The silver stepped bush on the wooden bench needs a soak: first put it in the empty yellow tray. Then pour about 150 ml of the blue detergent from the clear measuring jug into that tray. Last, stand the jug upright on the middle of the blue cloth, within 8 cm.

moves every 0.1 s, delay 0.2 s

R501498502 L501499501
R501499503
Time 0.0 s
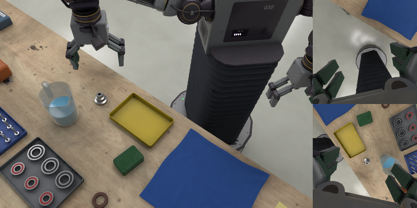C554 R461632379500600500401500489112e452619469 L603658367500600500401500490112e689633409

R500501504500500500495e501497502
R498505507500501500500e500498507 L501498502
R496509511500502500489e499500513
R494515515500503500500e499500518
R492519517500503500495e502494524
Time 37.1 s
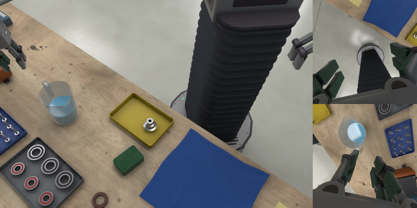C554 R389647394502599516402505482040e446600467 L603618367500600500401500489112e689592409

R500501498505510510500
R499503500504510510500e501510490
R499504501504510510500
R498504503504510510500e500514492
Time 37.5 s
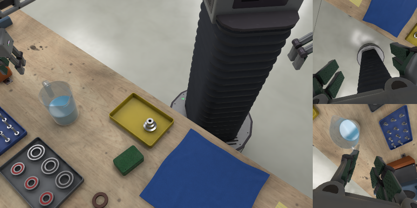C554 R388649391492597525400493495040e446603463 L603618367500600500401500489112e689592409

R498503504503511511500
R497502506503511511500
R497505508503512511500e501518495
R496504509502512511500e501519496
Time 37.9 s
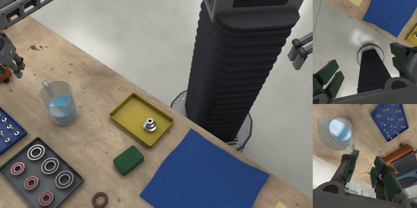C554 R386650391483593532403479509040e446606460 L603617366500600500401500489112e689592409

R496503510501512512500e501517498
R496503510501512512500e501517498 Le497499499
R497502511501512511500
R496504513499514513500
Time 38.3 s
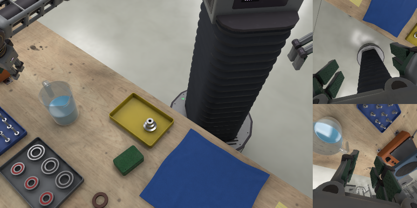C554 R384653392476589538409465523040e447611460 L603618367500600500401500489112e689593409

R500517514498517514500e501531503
R503513512496517515500
R509510505493515513500e501521508
R518509497490511509500
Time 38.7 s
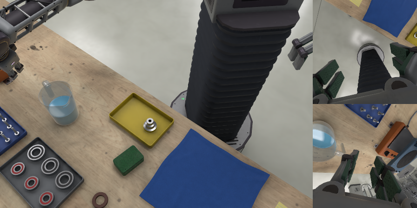C554 R382654394469585542421452538040e447617459 L603618367500600500401500489112e689592409

R525506490487509507500e501516508 L502498502
R531504486485508505500
R533501485484507503500e502516508
R533499486483507501500
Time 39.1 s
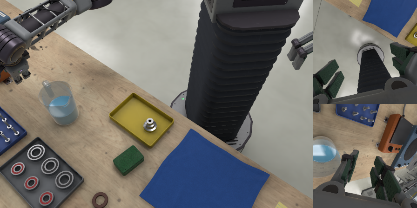C554 R387659393463585537437448558040e448628464 L602618367500600500401500489112e689592409

R533497488483506500500e503515508
R532495489484506499500
R530494491484505498500e504515509
R528496493483504498500e506518511
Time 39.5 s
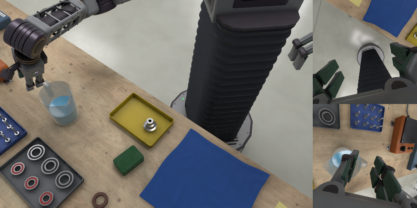C554 R401659387463591520446462575040e449637468 L603618367500600500401500489112e689592409

R526498495483503499500e507520514
R522501495482502499500e508520516
R518506495483500499500e509521518
R515508495484498499500e511520519
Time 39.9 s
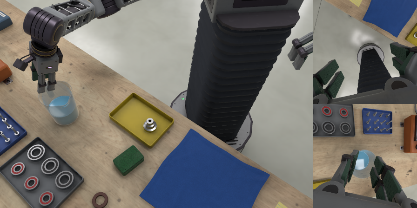C554 R412658383465594499451482585040e452645474 L603618367500600500401500489112e689592409

R512510495485496500500e512519521
R509511495485495501500e512517523
R507512497486494502500e512516524
R505509498487494503500e512514523
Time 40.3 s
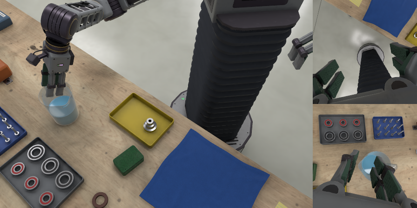C554 R418662380466591477449503586040e457654482 L603617367500600500401500489112e689592409

R503508499488494504500e512512522
R503507500489494504500e512511522
R502505503489495505500e513509522
R501503505490495505500e513508522
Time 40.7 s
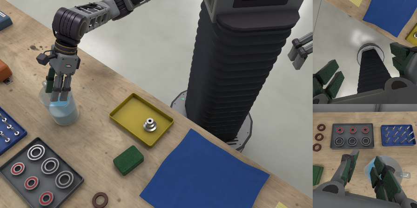C554 R420667379465584458441516579040e462660493 L603618367500600500401500489112e689592409

R500502506491496505500e513506522
R499501508491497506500e512505522
R498499510491497506500e513504523
R497499513492497506500e513503523
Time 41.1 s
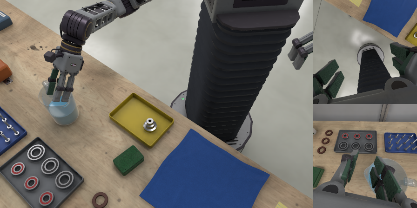C554 R420669380463574444435522572040e468664502 L603618367500600500401500489112e689592409

R496496515493498507500e514501522
R495496517494499507500e514500522
R494494519494500508500e513498522
R493494521495501508500
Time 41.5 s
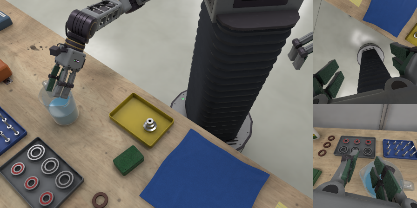C554 R419670385459564435430524567040e474665512 L603618367500600500401500489112e689592409

R493494522496501507500e512497520
R492493523497501507500
R492493523498502507500e511493519
R492491523498502507500
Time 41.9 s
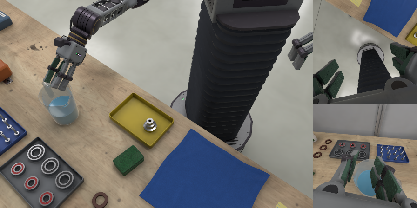C554 R416668392452554431428521566040e480665522 L603618367500600500401500489112e689592409

R492491523499502507500e510493516
R492492523500502506500
R492492522500503506500e508493513
R493492521500503506500
